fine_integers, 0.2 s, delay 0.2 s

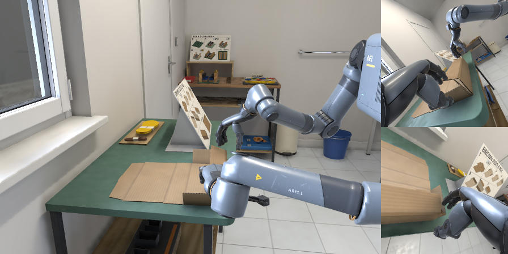R 538 -163 92, 1 0 -100, 87 -50 1, 60, tips 17 8 123, 27 85 124, 6 85 124, -16 85 121. L 567 157 71, 19 -58 -79, -24 76 -61, 45, tips 17 -16 124, 26 -78 125, 6 -76 124, -15 -77 121. Base. Camera 514 920 489, 15 -94 -29, -99 -16 -1
53812,-16321,9182,27176,15686,92,6025,1718,815,12335,2700,8454,12433,560,8527,12445,-1598,8472,12078,56712,15722,7058,-4379,28459,-9667,4464,1662,-1617,12354,2638,-7816,12500,560,-7646,12447,-1529,-7715,12112,0,0,0

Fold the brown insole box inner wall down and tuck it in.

54058,-17521,7072,28357,13367,-8,6063,1707,810,12334,2721,8454,12432,560,8469,12458,-1590,8489,12079,56721,15744,6731,-4396,28532,-9559,4184,1652,-1606,12354,2538,-7122,12427,560,-7742,12496,-1563,-7694,12109,-1,-1,3
